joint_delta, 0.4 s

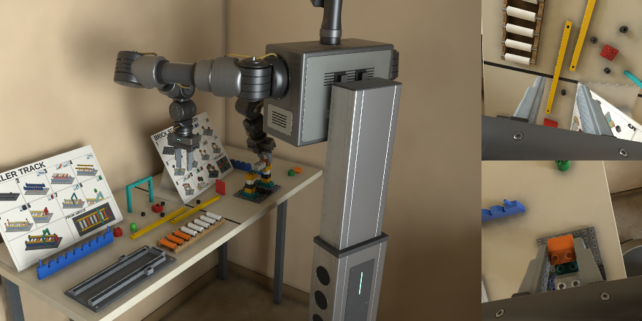R joints 83 -9 -128 77 -78 -10 67, 512 -117 129, 19 -43 -88, -91 -41 0, 31. L joints 93 43 -116 116 -68 -9 94, 441 300 208, 0 0 -100, 92 39 0, 41. Torso joints 901. Base. Camera -1031 999 855, 79 -50 -36, -53 -85 2

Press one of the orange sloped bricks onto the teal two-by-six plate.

R483499492480515491489469 L499498500496500502498500
